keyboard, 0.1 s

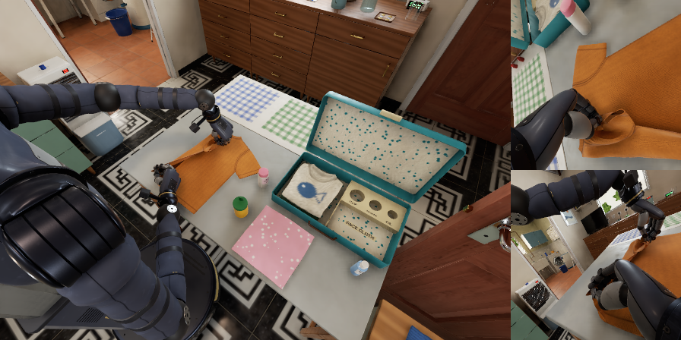R -386 717 502, -75 35 55, 51 -22 83, 0, tips 14 48 121, 24 56 125, 4 59 125, -12 52 122, -28 55 109. L -164 725 661, -36 90 27, -86 -43 29, 0, tips 20 -51 120, 15 -61 126, 4 -50 122, -12 -52 122, -28 -54 109. Base. Camera 765, -1 82 58, 100 1 0

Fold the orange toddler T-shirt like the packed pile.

R> d3 s2 L> d1 f1 s1
